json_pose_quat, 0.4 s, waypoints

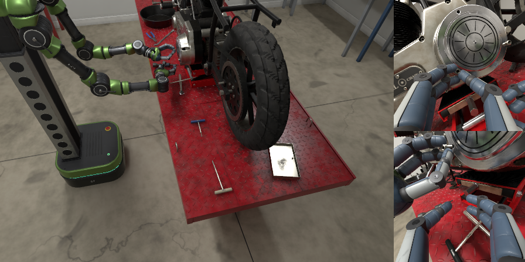R 691 8 885, 61 77 -20, 76 -63 -12, 26, tips 0 -22 145, 12 21 146, -12 21 146. L 720 58 967, 95 -20 24, -4 -83 -56, 0, tips 0 6 144, 12 -12 147, -12 -5 144. Base. Camera 502 -1423 1906, 17 63 -76, 97 -23 2
{"right": {"position": [0.691, 0.008, 0.885], "rotation": [0.310, -0.717, -0.295, -0.550], "gripper": 0.026, "thumb": [0.000, -0.022, 0.145], "index": [0.012, 0.021, 0.146], "middle": [-0.012, 0.021, 0.146]}, "left": {"position": [0.720, 0.058, 0.967], "rotation": [0.157, -0.567, 0.245, -0.771], "gripper": 0.000, "thumb": [0.000, 0.006, 0.144], "index": [0.012, -0.012, 0.147], "middle": [-0.012, -0.005, 0.144]}, "base": [0.000, 0.000, 0.000]}

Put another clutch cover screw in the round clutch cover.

{"right": {"rotation": [0.310, -0.717, -0.295, -0.551], "thumb": [0.000, -0.023, 0.145]}, "left": {"position": [0.722, 0.059, 0.967], "thumb": [0.000, 0.003, 0.143], "index": [0.012, -0.007, 0.145], "middle": [-0.012, -0.004, 0.144]}}
